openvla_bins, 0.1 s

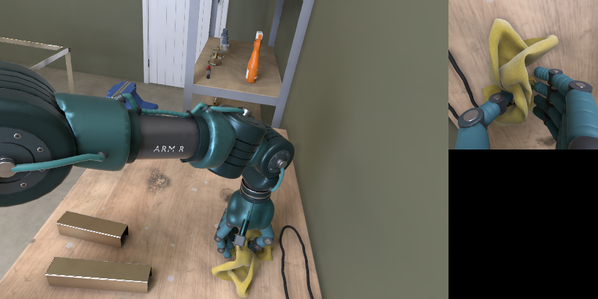R 40 204 637, -13 82 55, -95 -25 16, 29, tips 0 -25 145, 35 23 147, 12 23 146, -12 23 146, -35 23 147. Camera 552, 13 -82 -56

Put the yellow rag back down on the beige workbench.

129 123 125 128 128 128 100 128 125 128 128 130 128 128 131 128 128 130 128 128 130 128
